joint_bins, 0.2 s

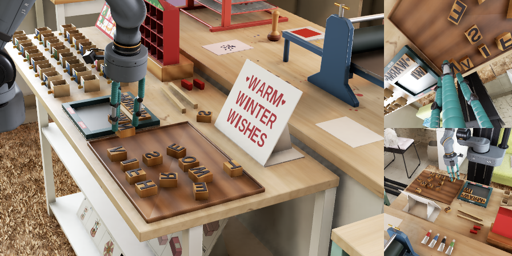R joints 87 -87 24 119 6 46 -31, 383 -103 81, -1 19 -98, 8 -98 -19, 47. Torso joints 731. Base. Camera -115 -1456 766, 41 80 -44, 89 -45 1

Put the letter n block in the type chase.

110 112 131 126 135 118 165 85 130 128 128 128
